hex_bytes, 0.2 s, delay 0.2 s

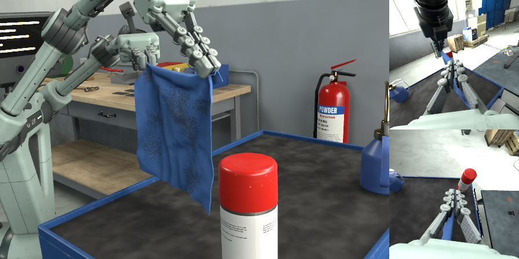R 12 66 579, 42 68 -60, -82 0 -58, 2. L -92 72 739, 23 12 -97, -97 0 -23, 2. Camera 331, -2 27 96, 100 6 0

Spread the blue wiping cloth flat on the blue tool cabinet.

77A7C787B7FD7EA7FBFFF74B7CD8058017D27FDF3D
